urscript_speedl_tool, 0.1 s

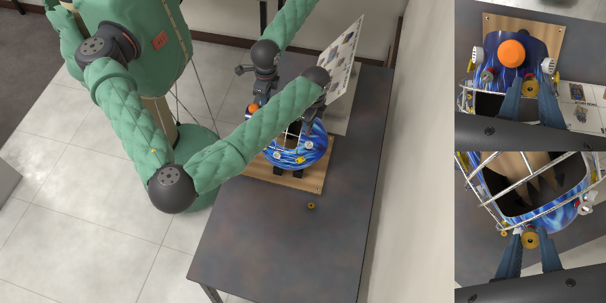R 166 1033 728, 0 100 0, 56 0 83, 22. L 32 1032 849, 0 100 0, 40 0 92, 22. Base. Camera 2044, -8 85 53, 100 10 0

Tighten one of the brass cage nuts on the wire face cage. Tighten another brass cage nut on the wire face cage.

speedl(in_tool([0.000, 0.000, 0.000, -0.03, 0.02, 1.92]), a=5) # right
rq_move(254) # right
speedl(in_tool([-0.003, 0.003, 0.000, 0.00, 0.00, 1.92]), a=5) # left
rq_move(255) # left
set_base([0.000, 0.000, 0.00])
